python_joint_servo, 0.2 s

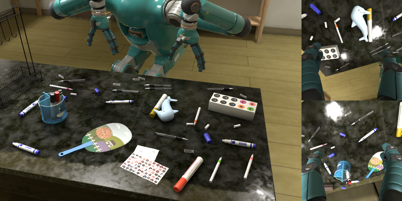R joints 135 31 -54 92 93 -114 1, 500 59 708, 0 0 -100, 0 100 0, 126, tips 0 -75 146, 12 74 147, -12 74 147. L joints 12 94 62 116 105 -115 121, 416 434 702, 0 -1 -100, -5 -100 1, 126, tips 0 75 145, 12 -74 147, -12 -74 147. Torso joints 105. Base. Camera 1428 919 1277, -69 -45 -57, -55 84 0
right.servo_j([2.356, 0.541, -0.946, 1.602, 1.621, -1.985, 0.023])
right.gripper.move(0.126)
right.move_thumb(0.000, -0.075, 0.146)
right.move_index(0.012, 0.074, 0.147)
right.move_middle(-0.012, 0.074, 0.147)
left.servo_j([0.211, 1.642, 1.078, 2.017, 1.831, -2.003, 2.116])
left.gripper.move(0.126)
left.move_thumb(0.000, 0.075, 0.145)
left.move_index(0.012, -0.074, 0.147)
left.move_middle(-0.012, -0.074, 0.147)
torso.move(0.105)
base.move(0.000, 0.000, 0.000)

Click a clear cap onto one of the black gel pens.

right.servo_j([2.373, 0.701, -1.025, 1.749, 1.722, -1.898, 0.039])
left.servo_j([0.068, 1.638, 1.190, 2.018, 1.871, -1.952, 1.856])
